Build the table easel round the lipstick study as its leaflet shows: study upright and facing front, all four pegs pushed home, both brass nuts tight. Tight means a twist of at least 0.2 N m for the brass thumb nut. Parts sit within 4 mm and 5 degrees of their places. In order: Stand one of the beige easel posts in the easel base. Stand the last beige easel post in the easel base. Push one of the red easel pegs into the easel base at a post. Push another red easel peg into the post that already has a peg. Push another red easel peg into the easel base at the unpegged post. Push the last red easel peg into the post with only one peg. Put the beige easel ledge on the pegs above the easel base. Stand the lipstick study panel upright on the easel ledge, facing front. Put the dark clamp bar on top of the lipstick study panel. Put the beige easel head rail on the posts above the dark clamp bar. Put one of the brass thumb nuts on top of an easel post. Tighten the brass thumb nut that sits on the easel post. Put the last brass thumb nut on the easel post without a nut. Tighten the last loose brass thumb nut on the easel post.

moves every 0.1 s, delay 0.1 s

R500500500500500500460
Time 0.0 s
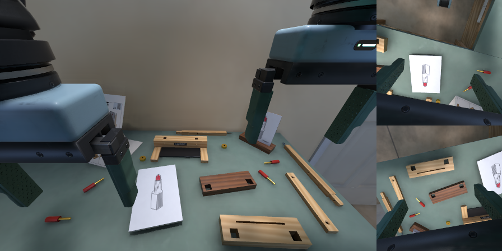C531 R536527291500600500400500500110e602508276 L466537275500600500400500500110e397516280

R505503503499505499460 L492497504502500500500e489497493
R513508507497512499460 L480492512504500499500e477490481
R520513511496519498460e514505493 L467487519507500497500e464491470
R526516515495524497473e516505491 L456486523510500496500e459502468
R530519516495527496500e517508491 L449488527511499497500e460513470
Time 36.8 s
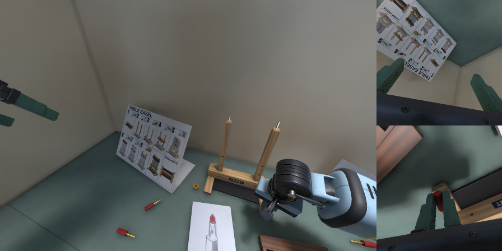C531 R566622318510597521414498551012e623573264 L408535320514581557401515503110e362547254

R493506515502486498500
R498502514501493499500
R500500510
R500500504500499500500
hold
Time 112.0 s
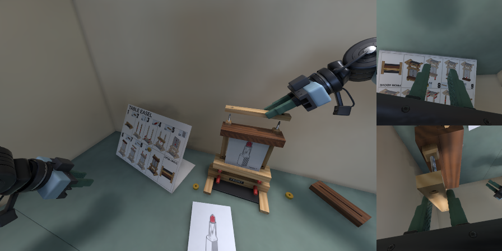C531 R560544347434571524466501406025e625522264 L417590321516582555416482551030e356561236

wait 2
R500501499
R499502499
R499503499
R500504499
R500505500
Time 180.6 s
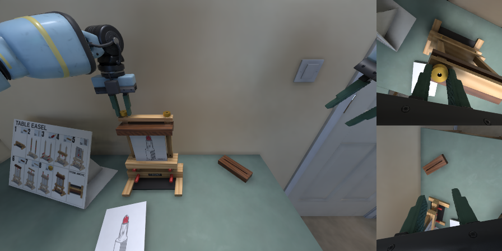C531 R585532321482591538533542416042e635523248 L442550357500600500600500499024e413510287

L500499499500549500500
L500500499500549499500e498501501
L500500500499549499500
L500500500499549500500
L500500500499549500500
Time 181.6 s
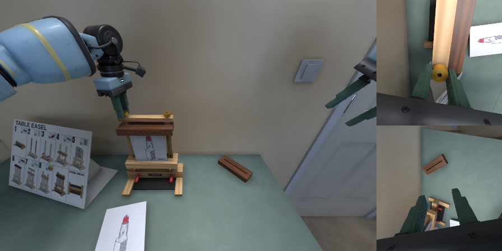C531 R585532321482591538533542416042e635523248 L442550357500600500468500405024e411514288

L500500499498549500500
L501500499499549500500
L500500499499548500500
L500500499499540500500
L500500499499529500500
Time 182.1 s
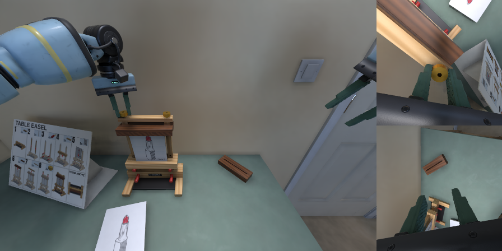C531 R585532321482591538533542416042e635523248 L442550357500600500406500467024e412515288

L500500499499516500500
hold
hold
L500500499500488500514
L500500499500474500511
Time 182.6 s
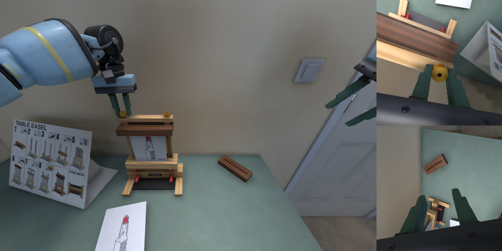C531 R585532321482591538533542416042e635523248 L442550357499600500401499485024e412515289

L500500500500460500500
L500500501500451500500
L500500500500448500500
L500499500501447500500e501493499
L500500500501447500500
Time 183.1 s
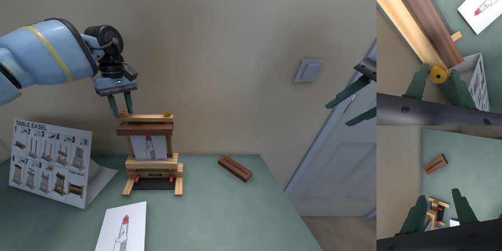C531 R585532321482591538533542416042e635523248 L442550357500600500445499416035e412514288

L501500500500447500500
L500500500500447500500
L500500500500447500500
L500500499500448500500
L500500499500447500500
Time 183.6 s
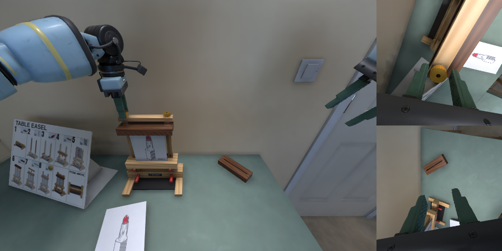C531 R585532321482591538533542416042e635523248 L442550357500600500542500409035e413512287

L500500500500447500500e502493497
L500500500500447500500
L500499500501448501500
L500500500500448501500
L500500501500447500500
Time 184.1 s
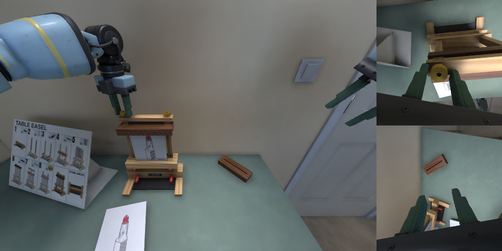C531 R585532321482591538533542416042e635523248 L442550356499600500599501487035e414509287

L501500501501447500500
L501500500501447500500
L501500500500447500500
L500500500500447500500e504494498
L500500500500449500500
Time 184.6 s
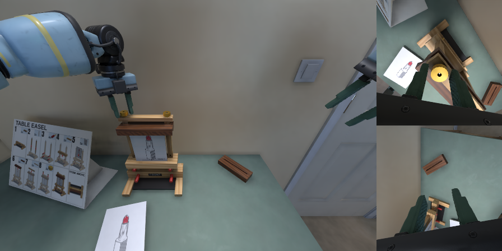C531 R585532321482591538533542416042e635523248 L442550357500600500570500571035e414508286

L500499500500457500500
L500500499500468500500
L500500499500483500500
L500500500500495500500
hold
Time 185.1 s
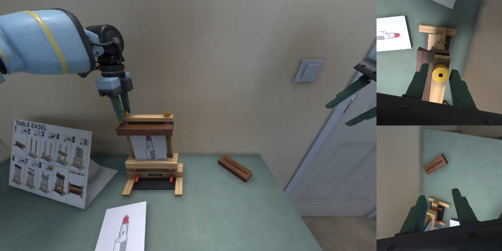C531 R585532321482591538533542416042e635523248 L442550356500600500508500600035e415506285

hold
L500500500500513500465
L499500500500527500500
L499500500500539500500
L500501500500548500500
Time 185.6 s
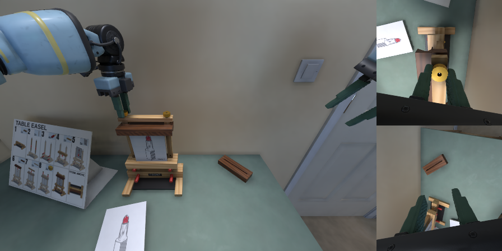C531 R585532321482591538533542416042e635523248 L442550357500600500535500594023e415507286

L500501500500551500500e499502501
L500501500500552500500
L500501500500553500500
L500501500499553500500
L500501500499553500500
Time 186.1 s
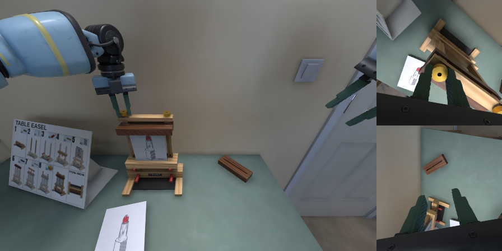C531 R585532321482591538533542416042e635523248 L442550356499600500598501522023e414509286

L501501500499553499500
L501501500499553499500
L501501500500553500500
L501501500500553499500e498501500
L501502499499553499500
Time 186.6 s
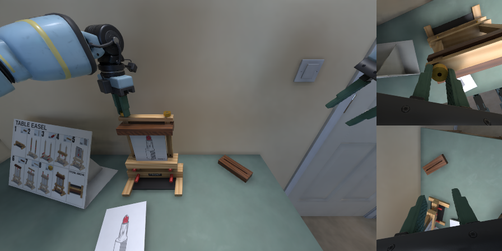C531 R585532321482591538533542416042e635523248 L442550357499600500570501429023e413511287

L501502500499553499500
L501502500499553499500
L501501500499553500500
L501501500499553500500
L501501500499553499500
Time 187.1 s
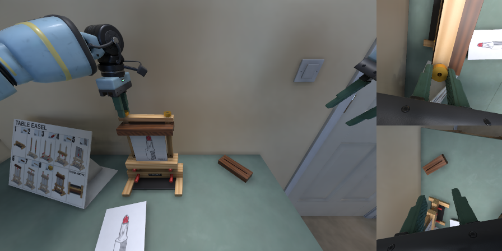C531 R585532321482591538533542416042e635523248 L442550357499600501476500403023e412513288

L501501500499553499500
L501501500499553500500e501501501
L500501500499551500500
L500501499499543500500
L500501499499531500500
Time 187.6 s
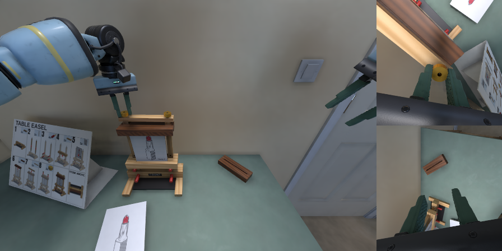C531 R585532321482591538533542416042e635523248 L442550357499600500406499466023e412515289

L500501500499517500500
hold
hold
L500501499500488499514
L500501499500473499512
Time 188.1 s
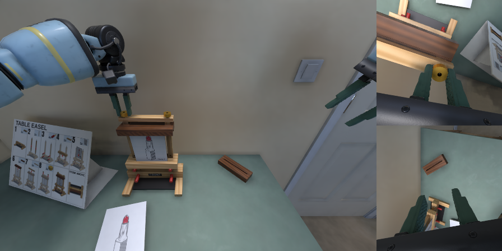C531 R585532321482591538533542416042e635523248 L443550357499600500401499485023e412515289

L500501499500460500500
L500500500500451500500
L500500500500448500500e502495499
L499500500500447500500
L500500500500447500500
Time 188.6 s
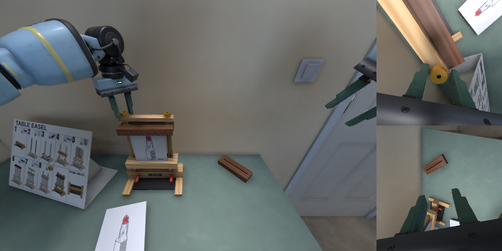C531 R585532321482591538533542416042e635523248 L443550357499600500445500416035e412514288

L499500500500447500500
L499500500500447500500
L499500500501447500500
L500500500501447500500e500494498
L500501500500447500500
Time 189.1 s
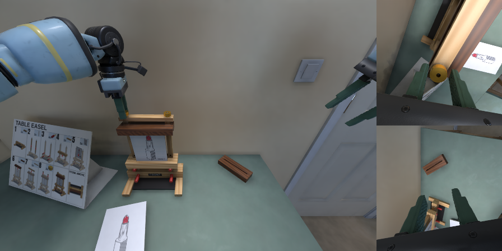C531 R585532321482591538533542416042e635523248 L442550357500600500543500410035e412512287

L500501500500446500500
L500500500500446500500
L500499500500447500500
L500500500500447500500e503493498
L500500500500447500500
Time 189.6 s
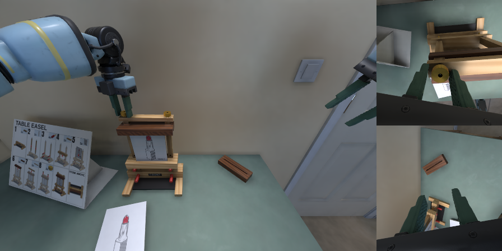C531 R585532321482591538533542416042e635523248 L442551357500600500599500490035e413510287

L501499500501447501500
L501500500500447501500
L500500500500447500500
L499500500500447500500
L499500500500449500500
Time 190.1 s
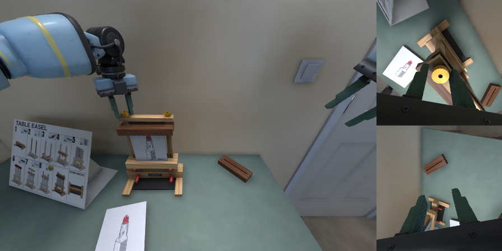C531 R585532321482591538533542416042e635523248 L442551357500600500561500579035e414508286

L499500500501457500500
L500500500501468500500
L500500500500483500500e503496498
hold
hold
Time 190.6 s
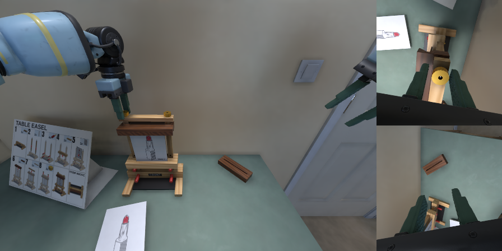C531 R585532321482591538533542416042e635523248 L442551357499600500506500600035e415506285

hold
L500500500500513500465
L500500500500527500500
L500500500499539500500
L500500500499549500500
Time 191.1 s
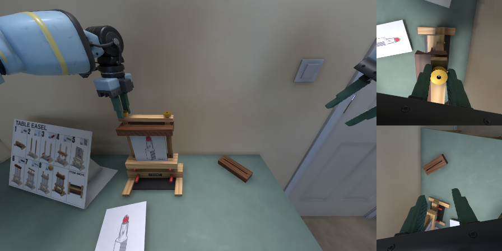C531 R585532321482591538533542416042e635523248 L442550357500600500533500594025e415507286

L501500499500553500500
L501501499500554500500
L500501500499554500500
L500501500499554500500
L500501500500554499500e497502500
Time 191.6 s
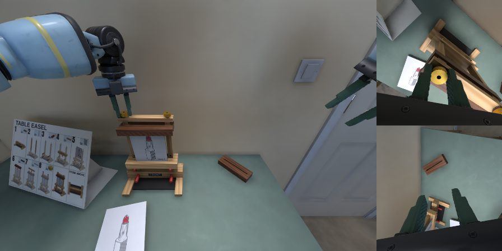C531 R585532321482591538533542416042e635523248 L442550357499600500598501522024e413510287

L500501500500554499500
L500501500499554500500
L500501500499554500500
L500501499499554499500
L500501499499554499500
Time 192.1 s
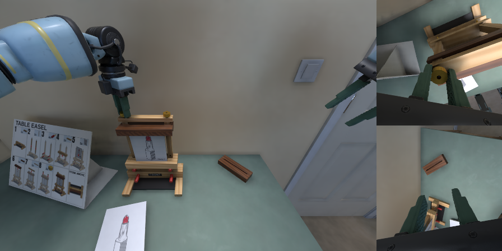C531 R585532321482591538533542416042e635523248 L442551357499600500576501434024e413511287

L499501499499554499500
L499500499499554500500e499501500
L500501499499554500500
L500501500499554500500
L500501500499554500500
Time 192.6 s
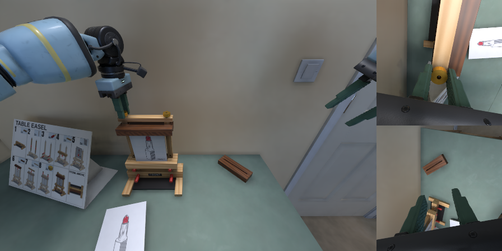C531 R585532321482591538533542416042e635523248 L442551356499600500482500402024e412513288

L500501500499554500500
L500501499499554500500
L500501499499552500500
L500501500499544500500
L501501500499533500500
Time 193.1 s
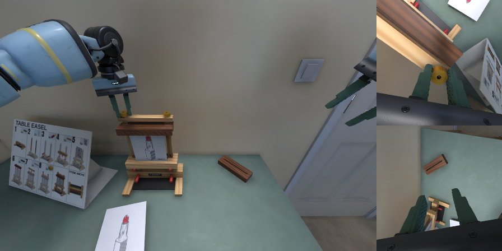C531 R585532321482591538533542416042e635523248 L442551356500600500404500472024e411516289

L501501500499518500500
hold
L500501500500501500500
hold
hold
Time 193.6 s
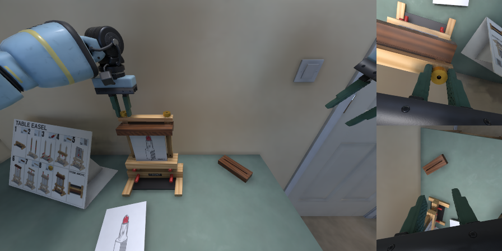C531 R585532321482591538533542416042e635523248 L442551356499600500400499495024e411516289

L501501500500487500514e500496498
L501501499500473500511
L500500500500461500500
L499499501500451500500
L500500500501447500500
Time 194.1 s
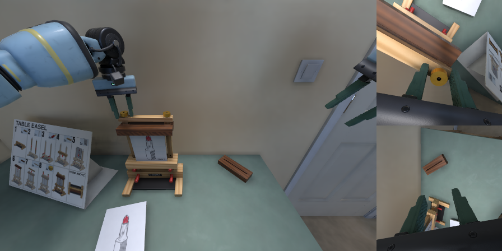C531 R585532321482591538533542416042e635523248 L442551356499600499413499450035e412515289

L501500500501447500500
L500500500500447500500
L500500500500447500500e502495498
L500500500500447500500
L500499500501447500500
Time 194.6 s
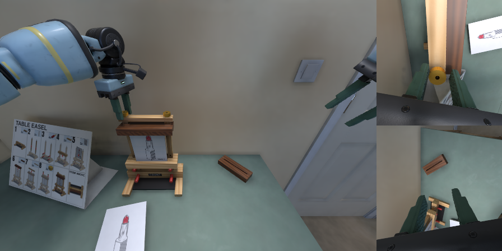C531 R585532321482591538533542416042e635523248 L442551356499600499497499400035e412513288

L500500500501446500500
L500500500500446500500
L500500501500447500500e502495497
L500500500500447500500
L500499500501447500500
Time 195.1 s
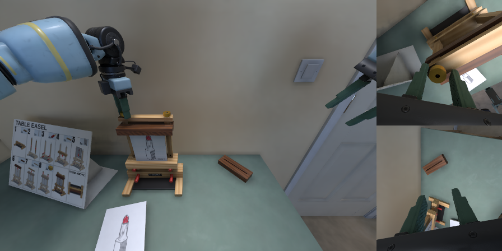C531 R585532321482591538533542416042e635523248 L442551357500600500584500445035e413511287

L500500500500447500500
L499500500500447500500
L500500501500447500500
L500500500500447500500e504493498
L500500500500447501500
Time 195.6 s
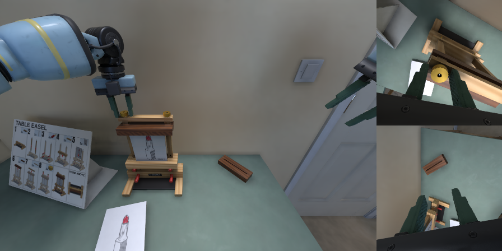C531 R585532321482591538533542416042e635523248 L442551357500600500590500543035e414509286

L501499500500447501500
L501500500501449500500
L500500500501457500500
L499500500500468500500
L500500501500482500500
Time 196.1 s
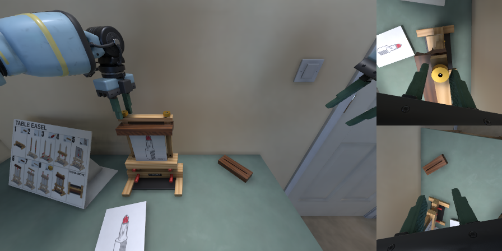C531 R585532321482591538533542416042e635523248 L442551357499600500522500597035e415506285

hold
hold
hold
L501500499500513500465
L501500499500527500500
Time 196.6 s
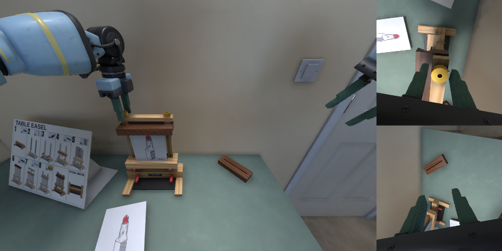C531 R585532321482591538533542416042e635523248 L442551357499600500515500599035e415506285

L500500500499539500500
L499500500499548500500
L500500500500552500500e498502501
L500500499500552500500
L500500500500552500500
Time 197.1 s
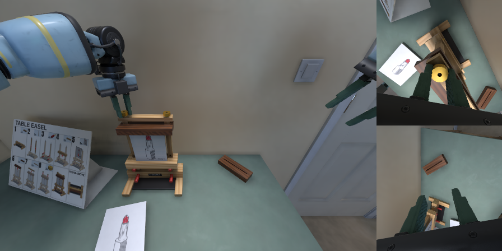C531 R585532321482591538533542416042e635523248 L442551357499600500578501563023e414508286

L500500500499553500500
L500501500499553500500
L500501500500553499500
L500501500499553499500
L501501501499553499500e501502501
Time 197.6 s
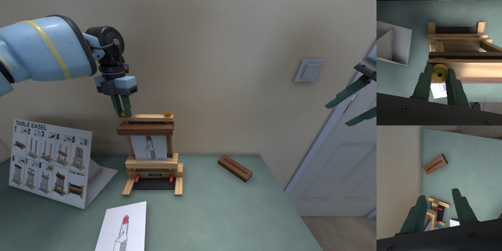C531 R585532321482591538533542416042e635523248 L442551357499600500591501458023e413512287

L501501501499553499500
L502501500500553499500
L502501499500553499500
L502501498499553499500
L502501499499553499500
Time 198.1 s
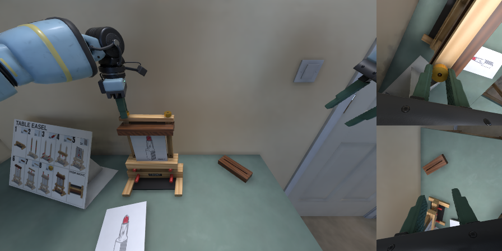C531 R585532321482591538533542416042e635523248 L442551357499600500513501401023e412513288

L502501500499553499500
L501501500499553500500
L501501500499553500500
L501501499499553500500e501500501
L501501499499551500500
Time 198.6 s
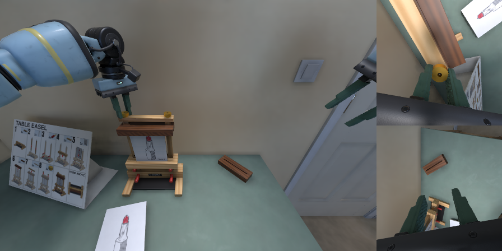C531 R585532321482591538533542416042e635523248 L442551357499600500422500437023e412515288

L501501499499543500500
L500501499499532499500
L500501499499517499500
hold
L500501499499501500500
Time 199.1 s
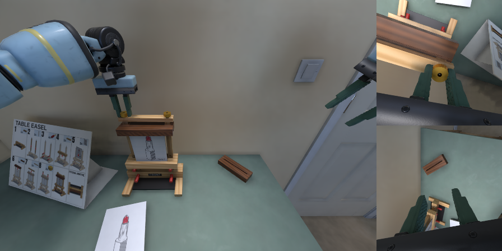C531 R585532321482591538533542416042e635523248 L442551357499600500400499491023e412516289

hold
hold
L500501499500487500515
L500501499500472500512
L500500499500459499500
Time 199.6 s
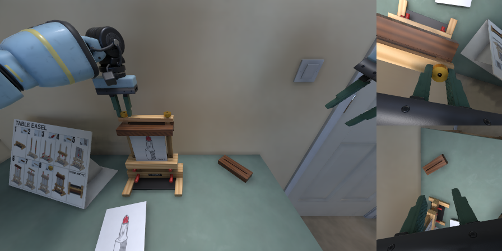C531 R585532321482591538533542416042e635523248 L443551357499600500402499479034e412516289

L500500500500450499500
L500500500500447500500
L500500500500446500500e502494499
L500499500500446500500
L499499500500446500500
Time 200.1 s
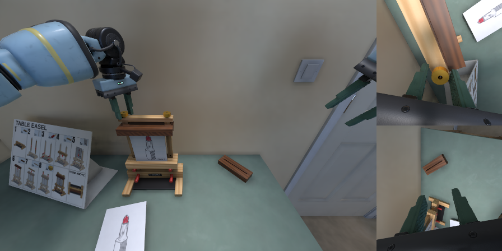C531 R585532321482591538533542416042e635523248 L443551357500600500462500408035e412514288

L499500500500446500500
L499500500500446500500
L500500500500446500500
L501500500500446500500e502494498
L501500500500446500500
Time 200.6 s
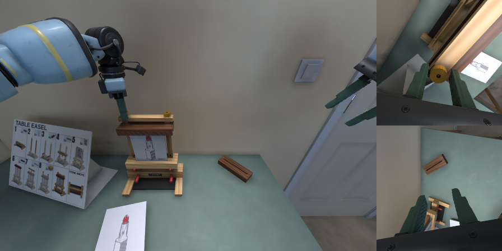C531 R585532321482591538533542416042e635523248 L442551357500600499560500420035e413512288

L500500500501446501500
L500500500500446501500
L500500500500446500500
L500500500500446500500
L501500500501446500500e502493497
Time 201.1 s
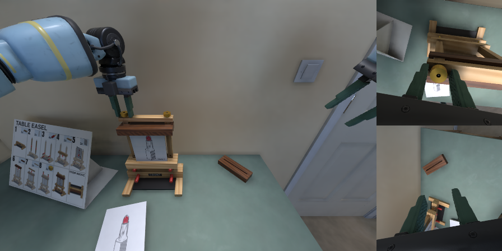C531 R585532321482591538533542416042e635523248 L442551357500600500599500511035e413510287

L501500500501446500500
L500500500500447500500
L500500500500446500500
L500500500500448500500
L500500500500457500500
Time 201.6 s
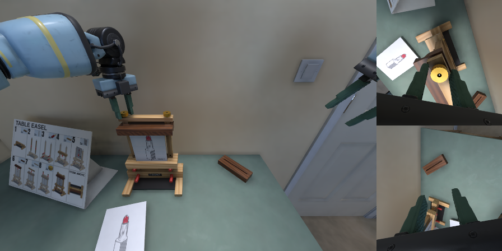C531 R585532321482591538533542416042e635523248 L443551357500600500542500591035e415507286

L500500500500468500500
L500500500500482500500
L500500500500494500500
hold
hold
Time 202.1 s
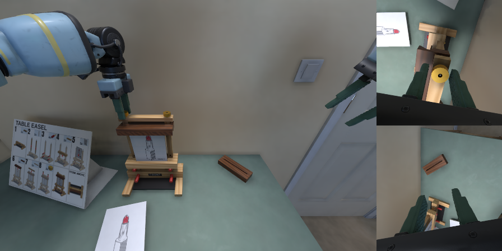C531 R585532321482591538533542416042e635523248 L443551357500600500502500600035e415507286

L500500500500513500465
L500501500500527500500
L500501500500540500500e500500501
L500501500499549500500
L500501500500553500500
